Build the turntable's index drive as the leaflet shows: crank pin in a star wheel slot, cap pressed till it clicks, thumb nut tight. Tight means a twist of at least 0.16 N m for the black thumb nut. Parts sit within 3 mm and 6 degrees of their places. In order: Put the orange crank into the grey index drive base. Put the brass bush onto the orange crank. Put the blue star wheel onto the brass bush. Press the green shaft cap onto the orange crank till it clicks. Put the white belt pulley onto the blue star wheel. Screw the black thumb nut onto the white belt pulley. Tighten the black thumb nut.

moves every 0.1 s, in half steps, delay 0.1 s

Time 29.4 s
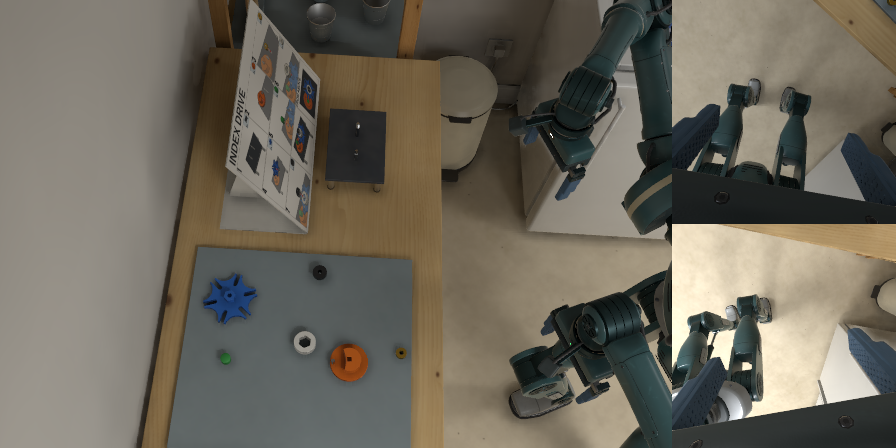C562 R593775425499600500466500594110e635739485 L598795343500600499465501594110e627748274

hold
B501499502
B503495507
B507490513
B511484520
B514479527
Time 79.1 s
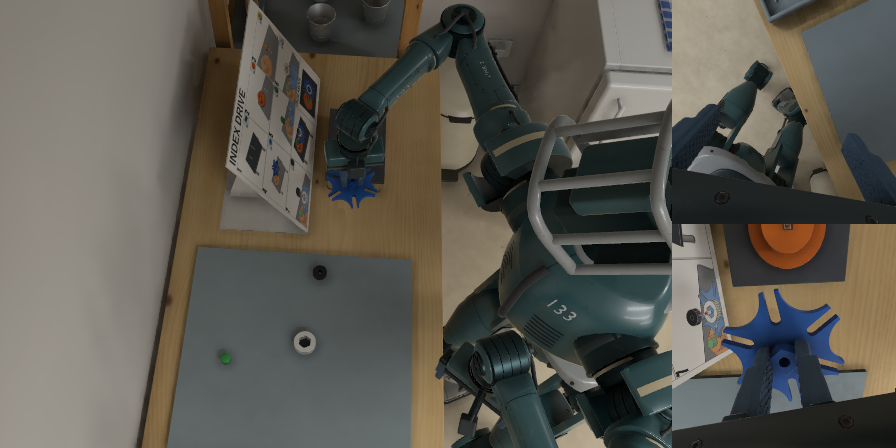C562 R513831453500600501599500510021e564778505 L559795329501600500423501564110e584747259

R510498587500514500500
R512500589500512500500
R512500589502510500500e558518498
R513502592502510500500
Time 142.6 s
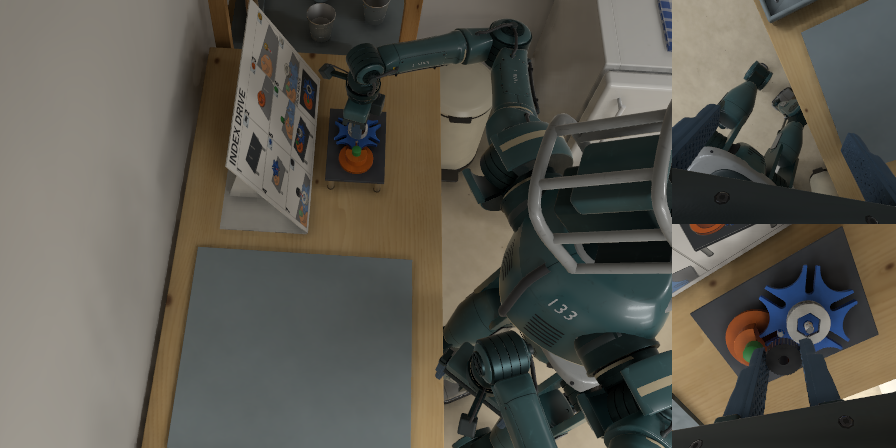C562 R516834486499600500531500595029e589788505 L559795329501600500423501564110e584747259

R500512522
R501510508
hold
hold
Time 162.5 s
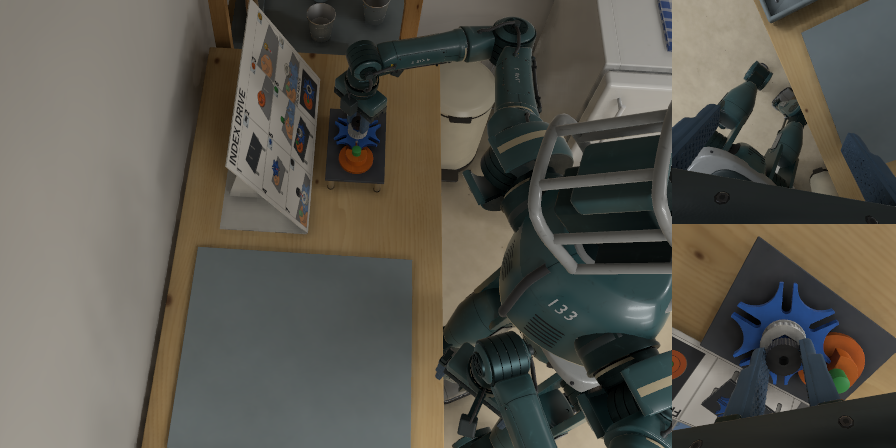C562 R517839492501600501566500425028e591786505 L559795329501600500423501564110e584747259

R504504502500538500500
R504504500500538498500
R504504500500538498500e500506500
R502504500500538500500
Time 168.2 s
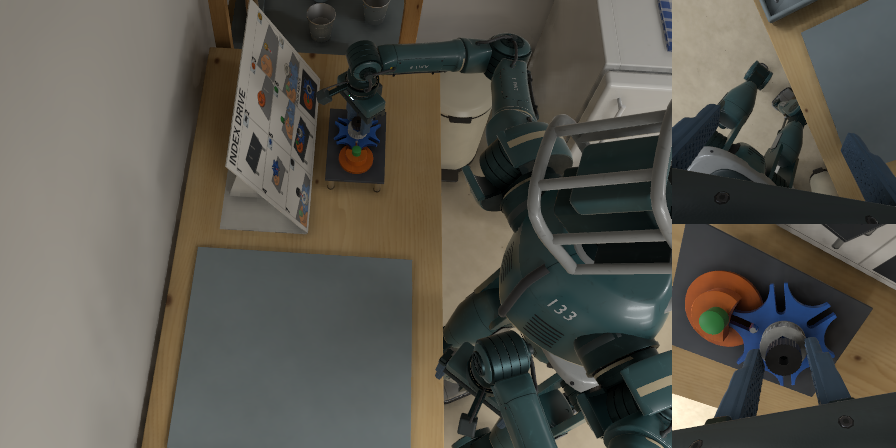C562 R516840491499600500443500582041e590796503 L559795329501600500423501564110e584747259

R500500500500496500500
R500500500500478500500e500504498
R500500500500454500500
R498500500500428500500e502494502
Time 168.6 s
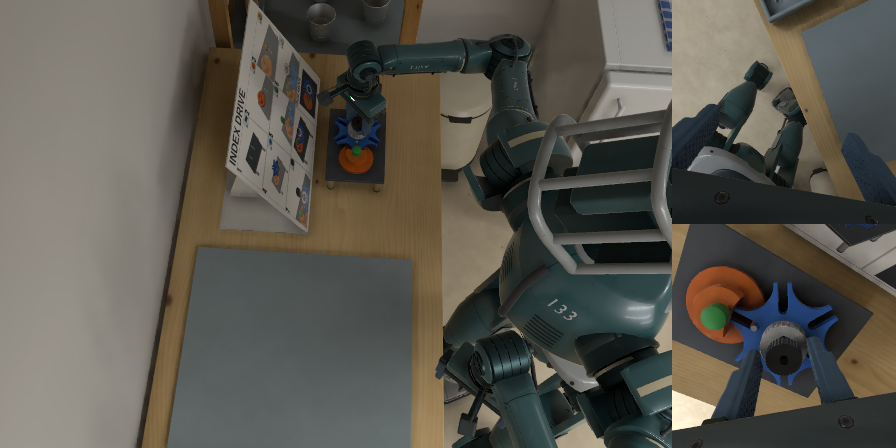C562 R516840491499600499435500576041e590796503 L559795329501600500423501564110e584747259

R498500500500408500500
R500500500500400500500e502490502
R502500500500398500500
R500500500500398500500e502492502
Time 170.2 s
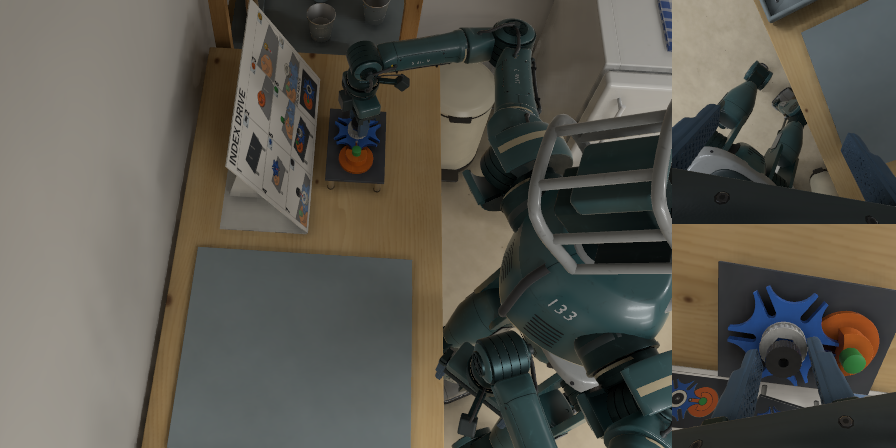C562 R518840492501600501540500408041e591787505 L559795329501600500423501564110e584747259

R500500500500398500500
R500500500500398500500e500494500
R500500500500398500500
R500500500500398500500e500496502
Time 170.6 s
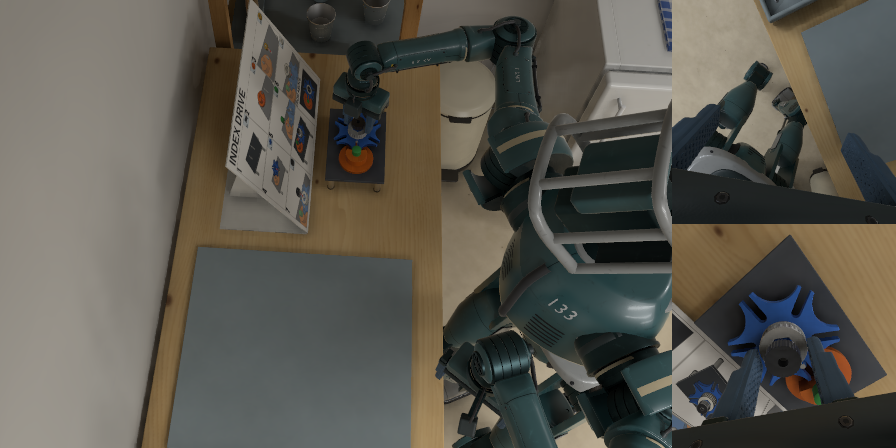C562 R517840492500600501591500459041e591786505 L559795329501600500423501564110e584747259

R500500500500398500500
R500500500500398500500e498496500
R500498500500398500500
R500500502500398500500e498496500
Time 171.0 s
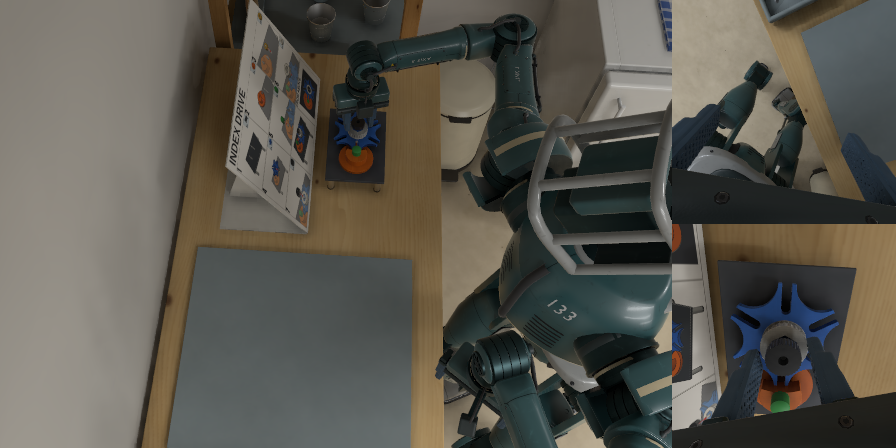C562 R517840492499600501595500531041e591784506 L559794329501600500423501564110e584747259

R500500502500398500500
R500500500500398500500e498498500
R500500500500400500500
R500502500500420500500
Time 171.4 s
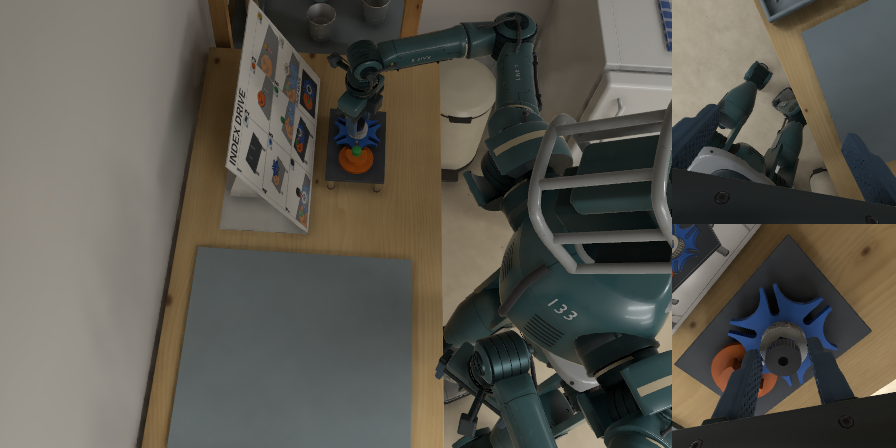C562 R516840492499600500550500586041e591783506 L559795329501600500423501564110e584747259

R500502500500444500500e498496502
R500500500500470500500
hold
hold
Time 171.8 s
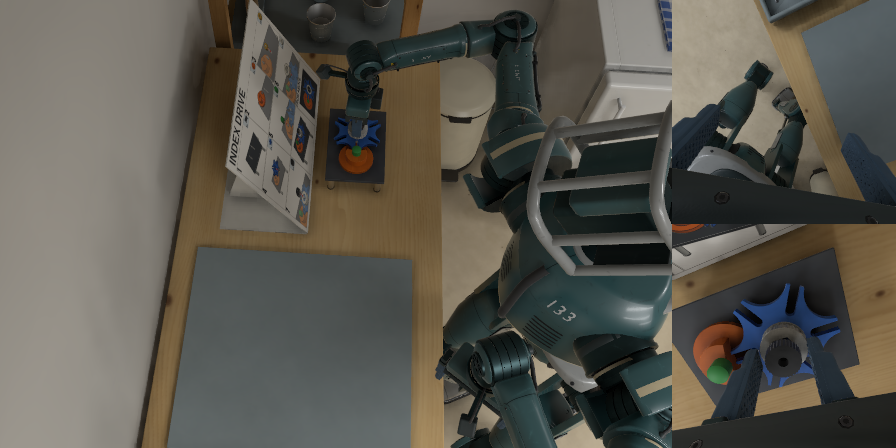C562 R516840492499600500517500598041e591782506 L559795329501600500423501564110e584748259

hold
R500500500500500500497
hold
R500500500500500500497
R500500500500500500497
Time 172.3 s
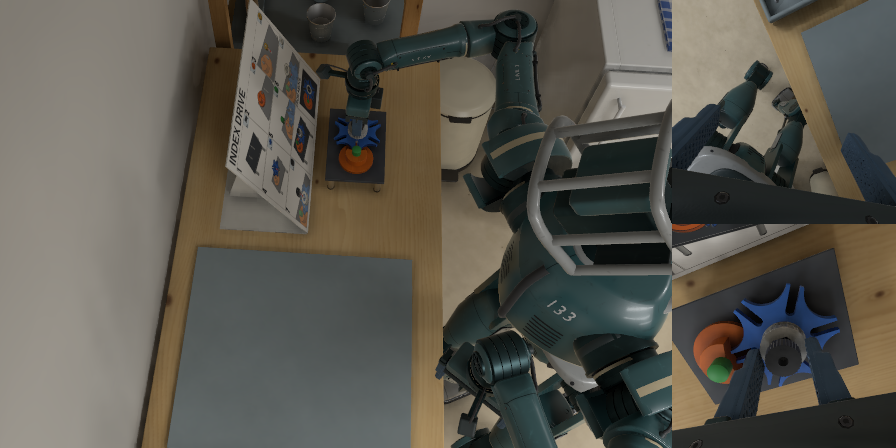C562 R516840492499600500517500598038e591782506 L559795329501600500423501564110e584748259

R500500500500500500497
R500500500500500500497
R500500500500500500497
R500500500500500500497
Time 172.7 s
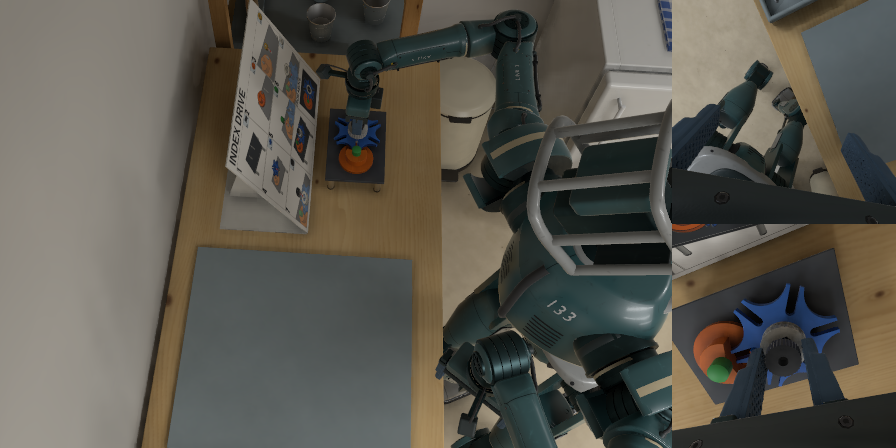C562 R516840492499600500517500598032e591782506 L559795329501600500423501564110e584748259

R500500500500500500497
R500500500500500500497
R500500500500500500497
R500500500502500500497
R500500500502500500497
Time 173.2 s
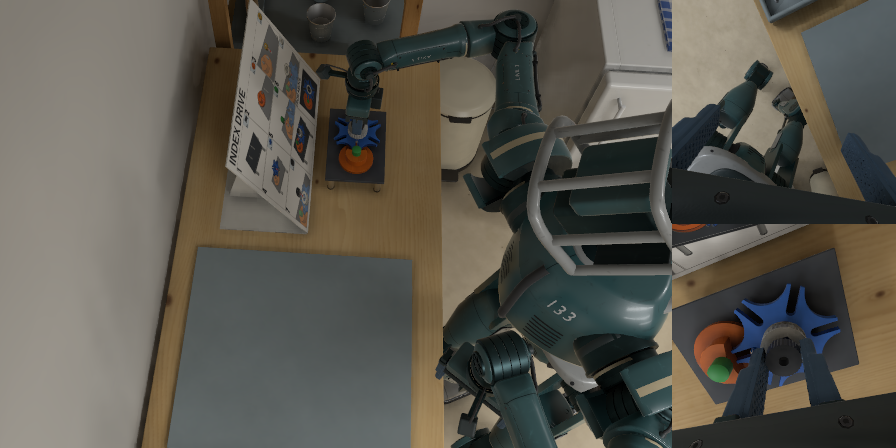C562 R516840492498600500517500598029e591782506 L559795329501600500423501564110e584748259

R500500500500500500497
R500500500500500500497
R500500500500500500497
hold
R500500500500504500500
R500502500500514500497
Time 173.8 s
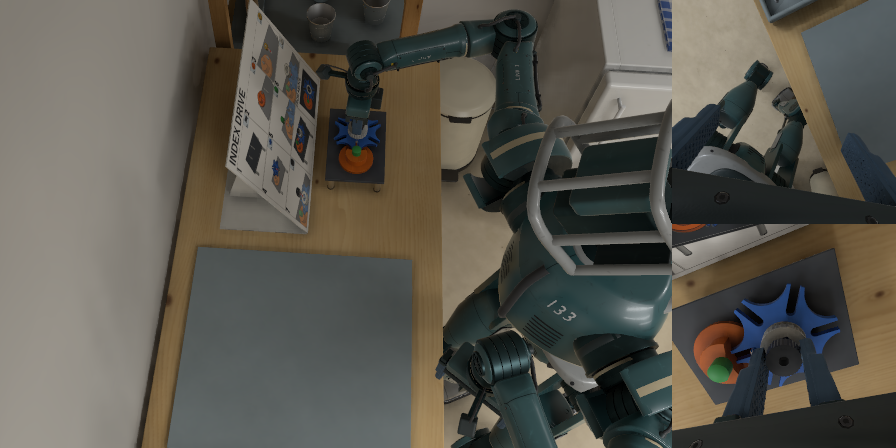C562 R516840492498600500518500598029e591782506 L559795329501600500423501564110e584748259

R500504500500528500500e500506498
R502504500500550500500
R502504500500570500500e500506498
R502504500500580500500
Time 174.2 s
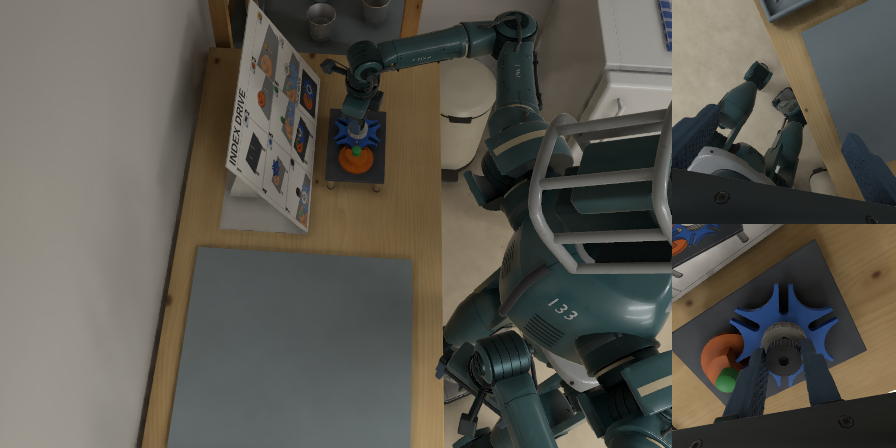C562 R516840492498600501543500590029e591782506 L559795329501600500423501564110e584747259

R500504500498582500500e500508500
R500504500498582500500
R502504500500582498500e498508500
R502504500500582498500
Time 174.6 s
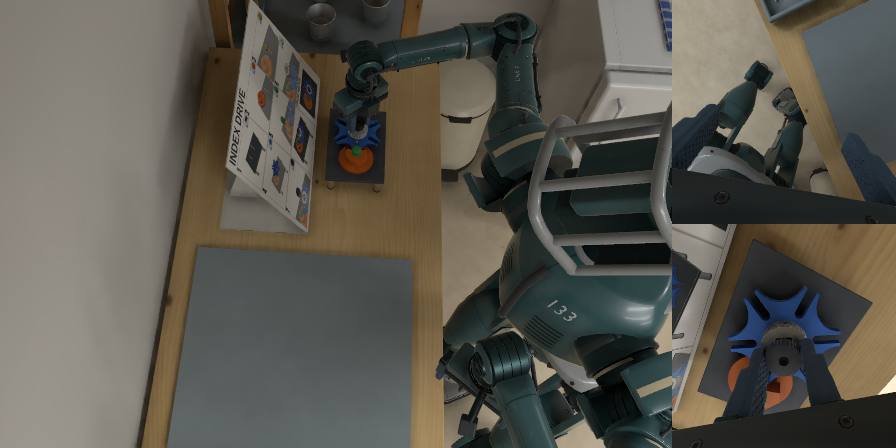C562 R516840492499600501585500552029e591784506 L559795329501600500423501564110e584748259

R502504500500582500500e500508498
R502504500500584500500
R502504500500582500500e500508498
R500504500500582500500
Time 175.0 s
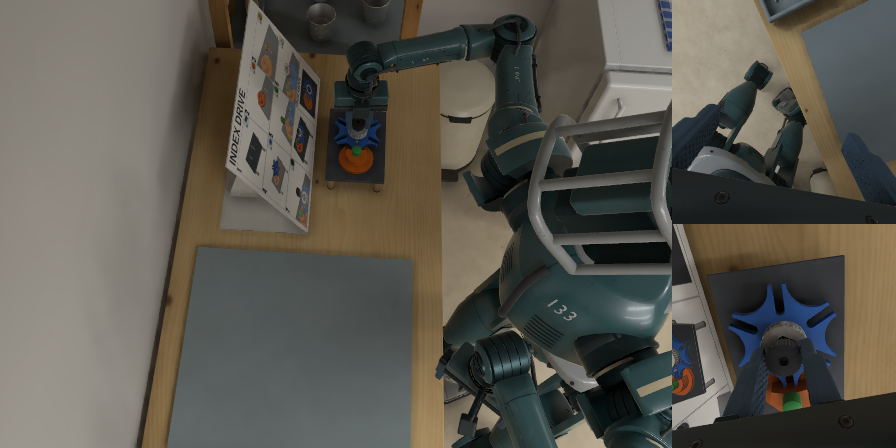C562 R517840492500600502600500496029e591785506 L559795329501600500423501564110e584747259

R500504500498582500500e500508498
R500504500498582500500
R500504500500582500500e500508498
R500504500500582500500
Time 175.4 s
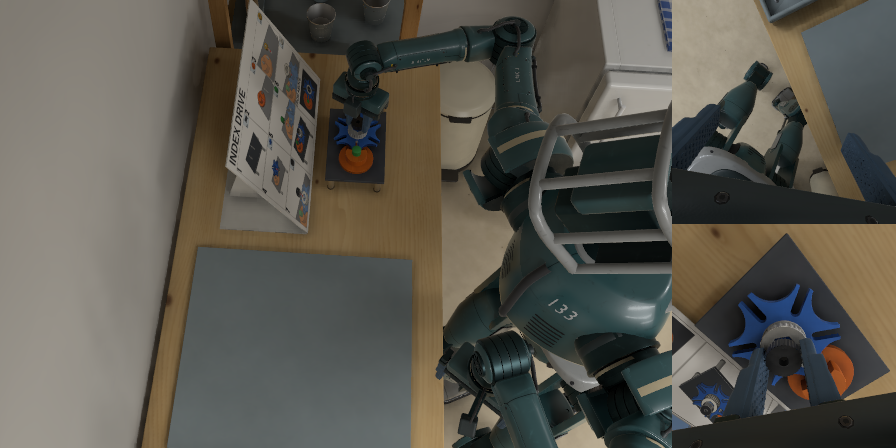C562 R517840492500600501581500442029e591786505 L559795329501600500423501564110e584747259

R500504502500582500500e500510500
R500504502500582500500
R502504500500582500500e500510498
R502502500500582500500
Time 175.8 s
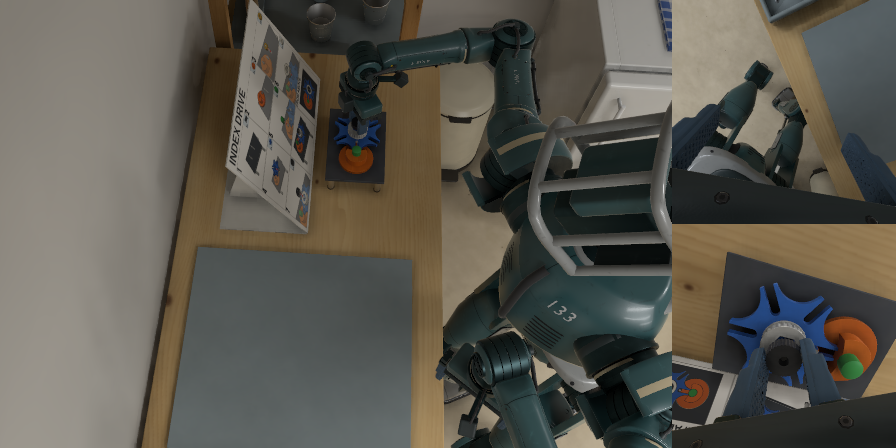C562 R518840492501600501536500407029e591787505 L559795329501600500423501564110e584748259

R502502500500582500500e500508498
R502502500500582498500
R502502500500582500500e498510498
R502502500500582500500
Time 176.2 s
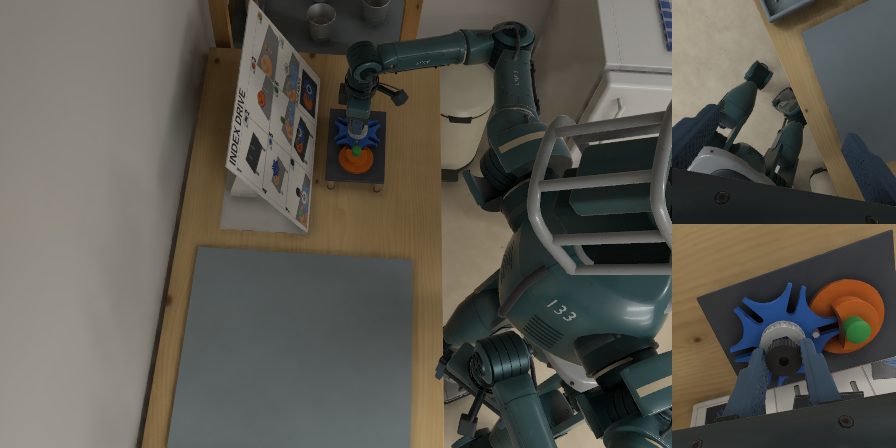C562 R518840491501600500478500402029e591789505 L559795329501600500423501564110e584748259

R502502500500582500500e500510498
R502502500498582500500
R500502500498582500500e500510496
R500502500500582500500
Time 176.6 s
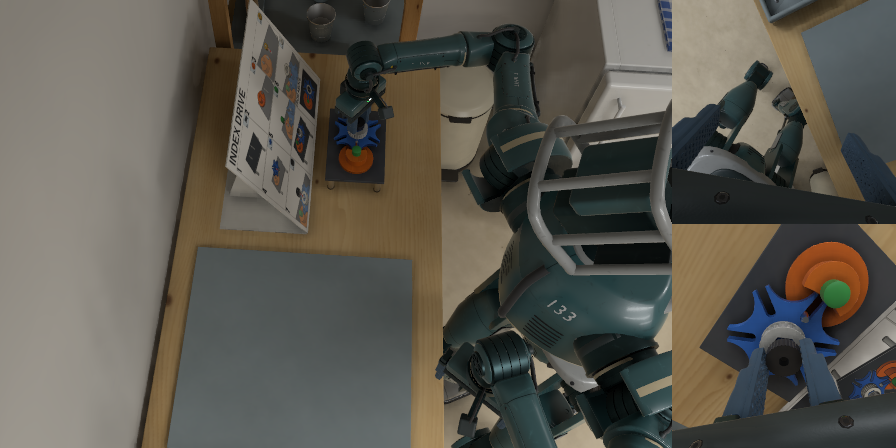C562 R517840491500600499428500431029e591790505 L559795329501600500423501564110e584748259

R500502500500582500500e498510498
R502502500500580500500
R502502500498580500500e500512498
R502502500500582500500
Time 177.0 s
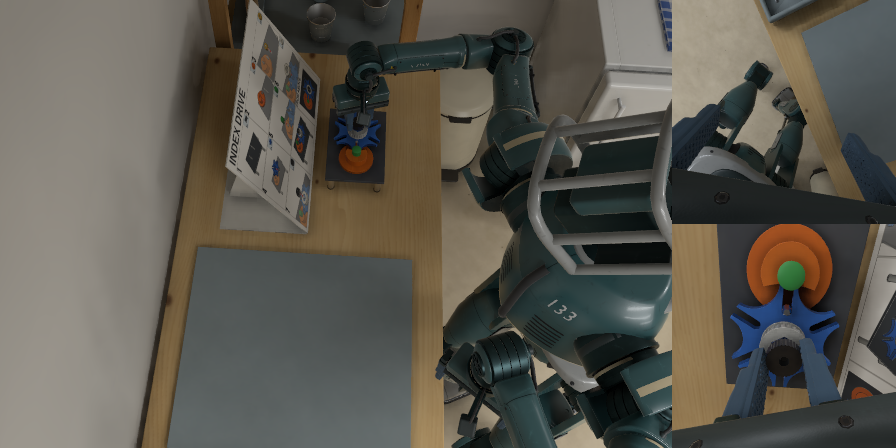C562 R517840490500600499402500482029e591792504 L559795329501600500423501564110e584747259

R502502500500582500500e498512496
R500502500500582498500
R500502500498582500500e498512496
R500502500500580500500
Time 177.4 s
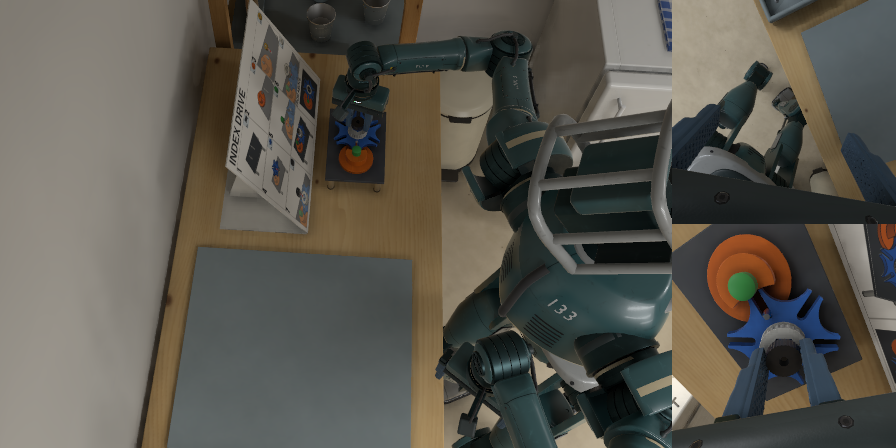C562 R516840491499600499408500540029e590794504 L559795329501600500423501564110e584747259

R500502500500578500500e498514496
R500502500500562500500
R500502500500542500500
R500502500500522500500
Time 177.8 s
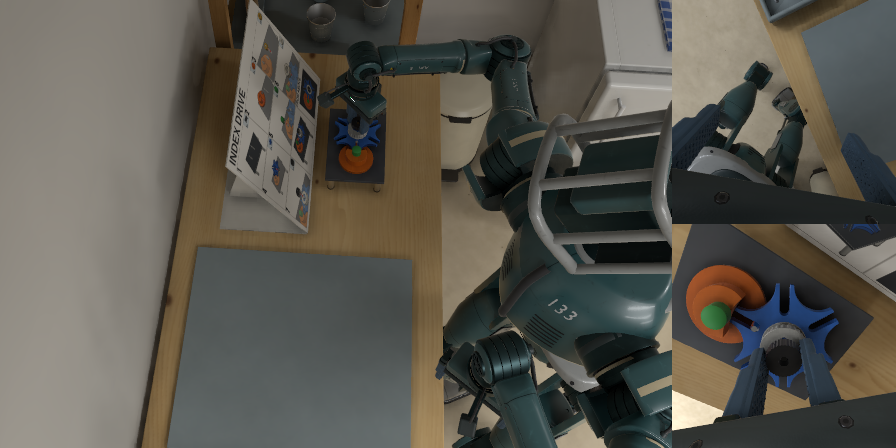C562 R516840491499600499438500579029e590796503 L559795329501600500423501564110e584747259

R500502500500508500497
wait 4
R500500500
R500500500500498500512
hold
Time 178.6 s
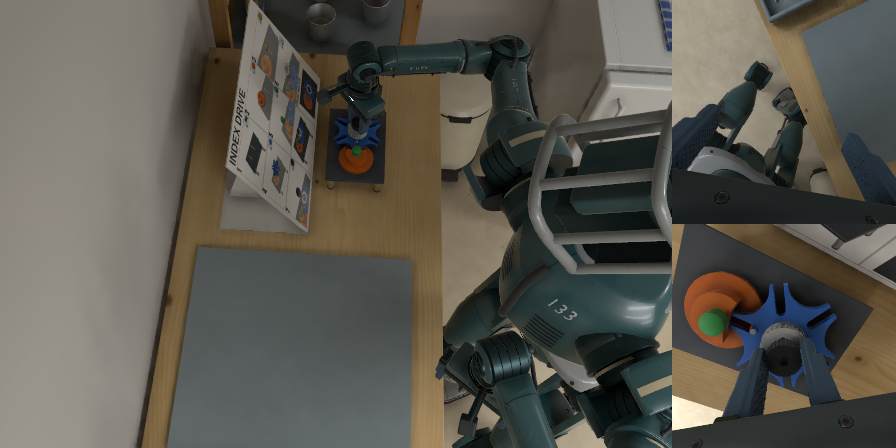C562 R516840491499600500444500583029e590796503 L559795329501600500423501564110e584747259

hold
hold
R500500500500496500500
R500500500500478500500
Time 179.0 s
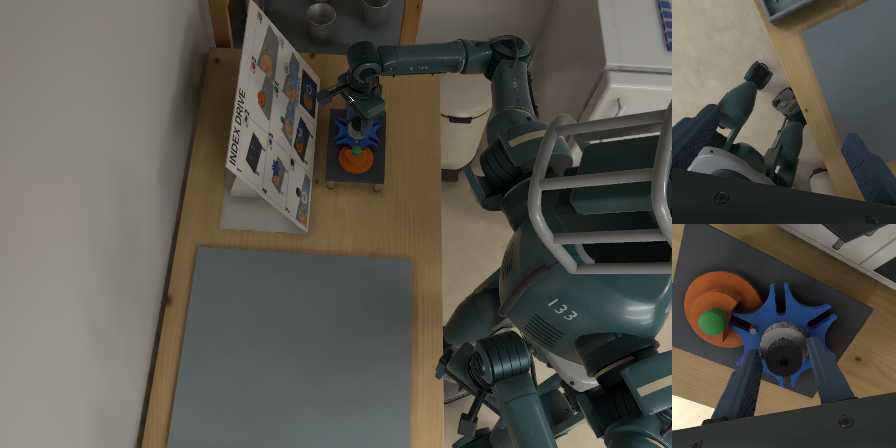C562 R516840491499600500443500582041e590796503 L559795329501600500423501564110e584747259

R500500500500454500500e500498500
R500500500500428500500
R500500500500408500500e502492502
R500500500500400500500
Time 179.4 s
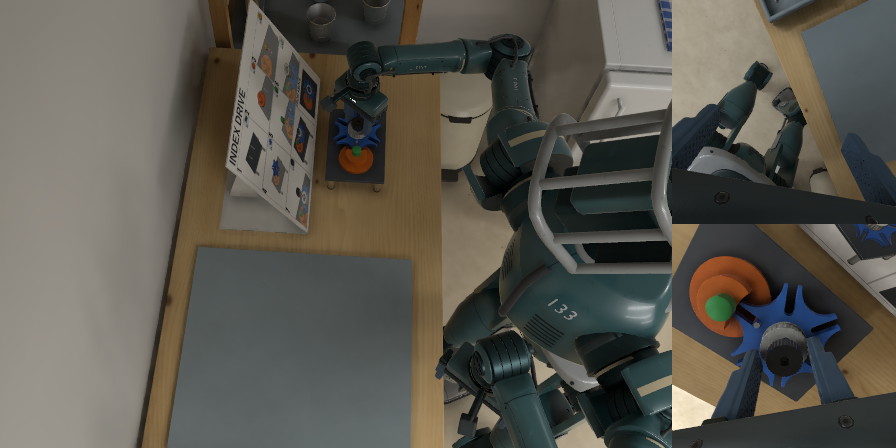C562 R516840491499600499421500561041e590795503 L559795329501600500423501564110e584747259

R500498500500398500500e502490504
R500498500500398500500
R500500500500398500500e500492502
R500500500500398500500
